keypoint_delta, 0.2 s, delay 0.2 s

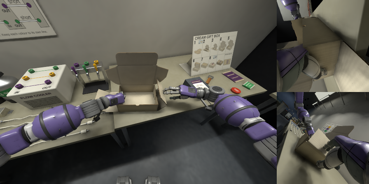R 203 460 352, -62 73 27, -75 -66 6, 53, tips 21 38 125, 22 105 124, 4 106 126, -9 30 78. L -121 479 375, -5 51 86, -100 -1 -5, 0, tips 14 -39 124, 24 -50 124, 7 -51 125, -10 -43 56. Base. Head 0 50. Camera 521, 0 76 64, 100 0 0

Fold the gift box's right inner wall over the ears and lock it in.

R467498488478474535494469525t500500500i499493503m500500500r499500500 L500508500494495502503496503t507461477i495516492m497519488r500501501 B500500500 E501500
